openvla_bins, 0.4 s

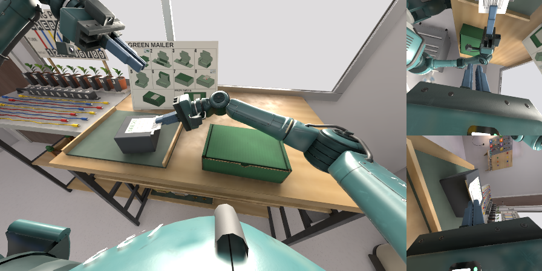R -146 -48 458, -96 26 14, -28 -69 -67, 0. L -152 -167 317, 73 58 37, 16 -67 72, 8. Base. Head 8 43. Camera 369, 0 -73 -68

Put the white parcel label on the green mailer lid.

134 100 103 128 128 128 0 128 128 128 128 128 128 21 128 128 128 128 128
